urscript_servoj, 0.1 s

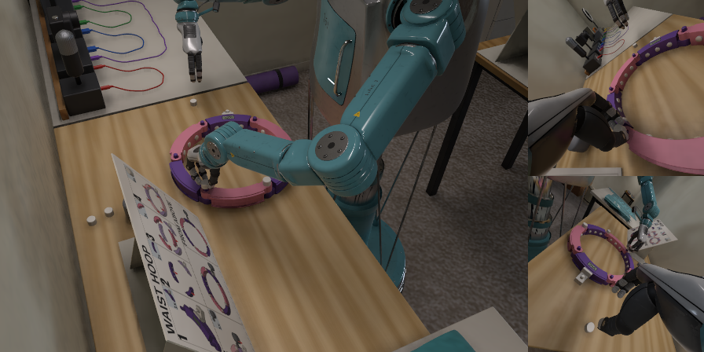R joints 19 44 -11 97 80 -86 -65, 411 -300 126, 0 -1 -100, 17 98 -1, 53, tips 15 13 125, 21 80 125, 4 81 126. L joints 65 38 -92 93 65 -34 -1, 463 92 67, -1 0 -100, -49 87 0, 13, tips 15 -32 124, 21 -59 125, 4 -61 125. Torso joints 354. Base. Camera 555 922 897, -20 -68 -70, -96 27 0
servoj([0.3392, 0.7717, -0.1939, 1.6941, 1.3937, -1.4979, -1.1290]) # right
rq_move(115) # right
set_thumb([0.015, 0.013, 0.125]) # right
set_index([0.021, 0.080, 0.125]) # right
set_middle([0.004, 0.081, 0.126]) # right
servoj([1.1357, 0.6584, -1.6108, 1.6220, 1.1294, -0.6006, -0.0111]) # left
rq_move(220) # left
set_thumb([0.015, -0.032, 0.124]) # left
set_index([0.021, -0.059, 0.125]) # left
set_middle([0.004, -0.061, 0.125]) # left
set_torso([0.354])
set_base([0.000, 0.000, 0.0000])

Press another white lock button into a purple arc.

rq_move(116) # right
servoj([1.1305, 0.6550, -1.6119, 1.6138, 1.1280, -0.5948, -0.0148]) # left
rq_move(254) # left
set_thumb([0.016, -0.042, 0.121]) # left
set_index([0.021, -0.054, 0.124]) # left
set_middle([0.004, -0.055, 0.123]) # left
set_base([0.000, 0.000, 0.0004])
